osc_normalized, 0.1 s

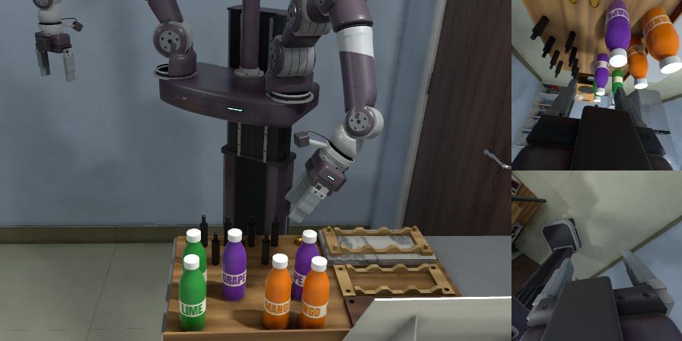R 214 -512 317, 0 0 -100, 0 -100 0, 94. L 421 368 224, 28 -47 -84, 87 49 2, 71. Base. Camera 1273 692 752, -80 -40 -44, -46 89 4

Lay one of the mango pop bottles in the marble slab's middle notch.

[0.000, 0.000, 0.000, 0.000, 0.000, 0.000, -1.00, 0.037, 0.159, -0.031, -0.043, -0.046, 0.169, -0.51, 0.000, 0.000, 0.000]
